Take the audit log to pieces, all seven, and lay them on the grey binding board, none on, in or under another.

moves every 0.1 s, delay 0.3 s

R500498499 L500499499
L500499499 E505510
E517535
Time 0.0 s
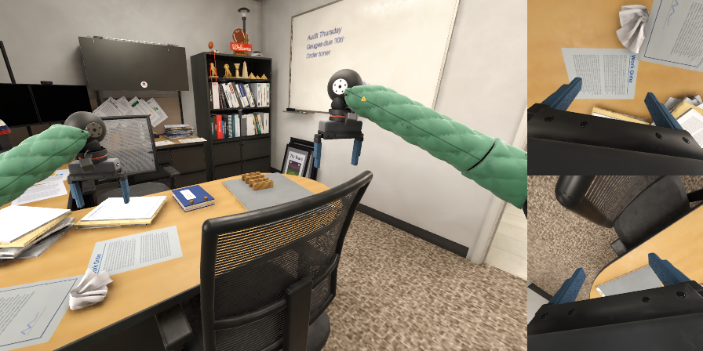C519 R554552417500600500402500479110e643550346 L384578406500600500402500479110e336574301 E488519

R499499498 E533567
E545592
E548597
E540580
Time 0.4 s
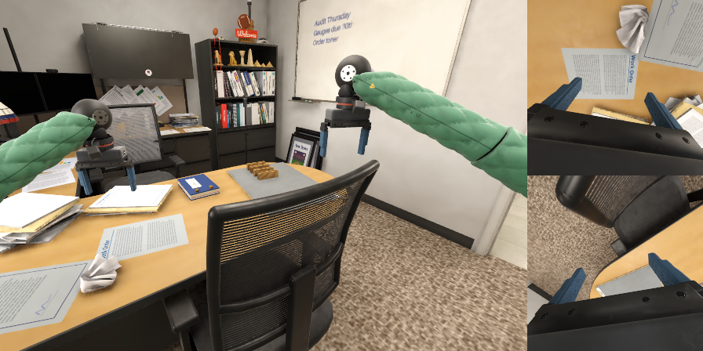C524 R561550415500600500402500482110e647548341 L390577410500600500402500482110e338572307 E490523

E524549
hold
hold
hold
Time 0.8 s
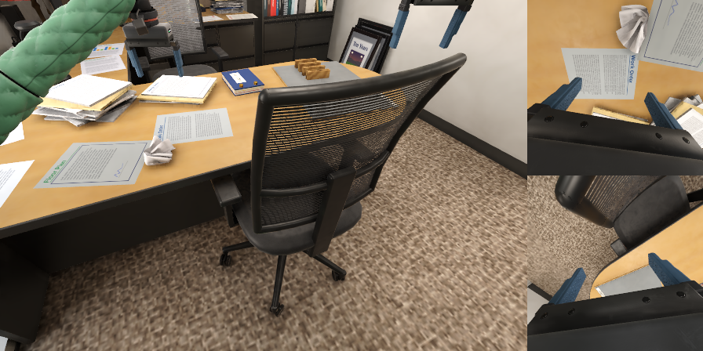C547 R596542403500600500400500502110e667540313 L429568431500600500400500502110e357563340 E501546

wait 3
R499497499 L499498499
R499495499 L499496499
R499492499e496495505 L499492499e505495503
R499488499e497490505 L500488499e504490503
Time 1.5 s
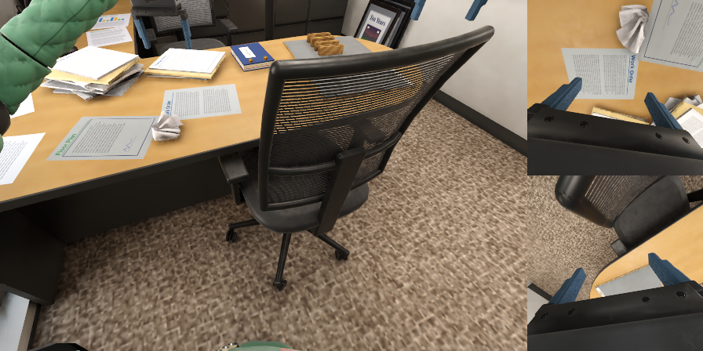C548 R598541402500600500400500503110e668539311 L431567433500600500400500503110e359563342 E502548

R499483498e497486505 L500483498e504486503
R500480498e496484505 L499480498e505484503
R499476499e496481506 L499477499e505481504
R499473499e495480507 L499474499e506479504
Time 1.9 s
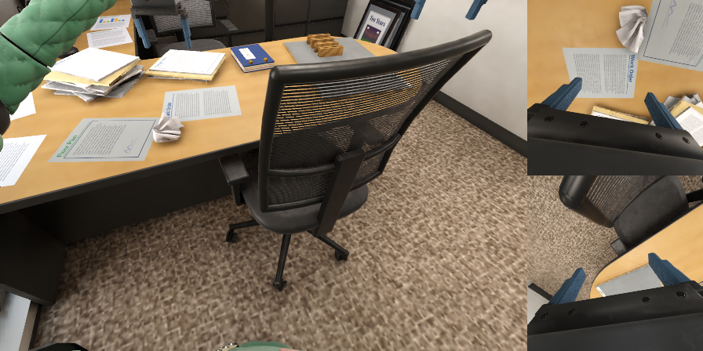C548 R598541402500600500400500503110e668538311 L431567433500600500400500503110e359562342 E502548

R499471499e495478507 L500472499e506478505
R499477499e496481506 L500477499e506481504
R499477499e496481506 L499478499e505481504
R499477499e496481506 L499478499e505481503
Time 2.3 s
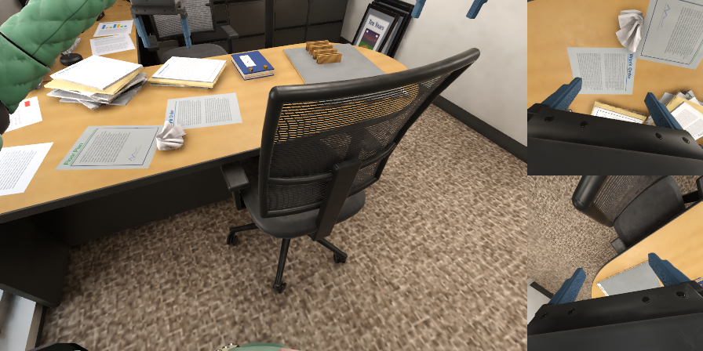C548 R598539402500600500400500503110e668537311 L431566432500600500400500503110e359561342 E502548

R499476499e496480505 L499477499e505480503
R499477499e496480505 L500476498e506479504
R499478498e496481505 L499478498e505481503
R499478498e496482506 L499478499e505482504
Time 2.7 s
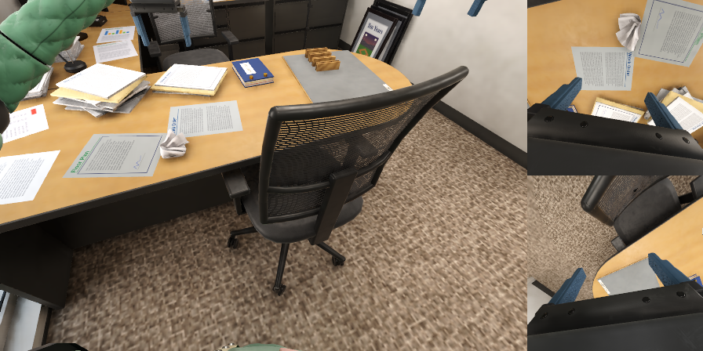C548 R598539402500600500400500503110e668537311 L431565432500600500400500503110e359561342 E502548

R499480499e496483506 L499480499e505483504
R499480499e496483506 L500480499e506483504
R500478499e496481506 L499479499e505481504
R500478499e496482506 L499479499e505481503
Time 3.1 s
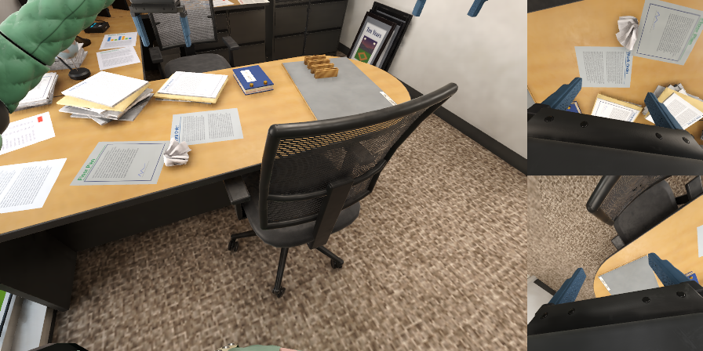C548 R598539402500600500400500503110e668537311 L431565432500600500400500503110e359561342 E502548

R499478498e496482506 L499478498e505481504
R499479498e495482506 L500479498e506482504
R499479499e495484506 L499480499e506484504
R499482499e495486507 L499483499e506486504
